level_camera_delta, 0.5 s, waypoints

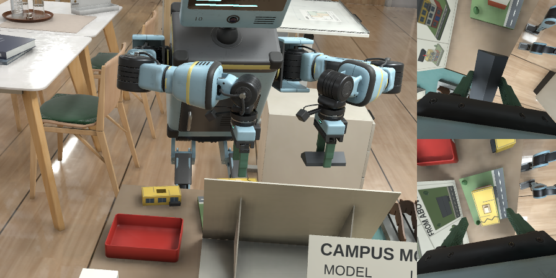R 118 661 1259, 0 100 0, -10 0 99, 86. L 349 647 1293, 0 100 0, -11 0 99, 55. Base. Camera 1568, 2 43 90, 100 -5 0

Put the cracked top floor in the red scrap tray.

R503552500500500500484 L500500500500500500489
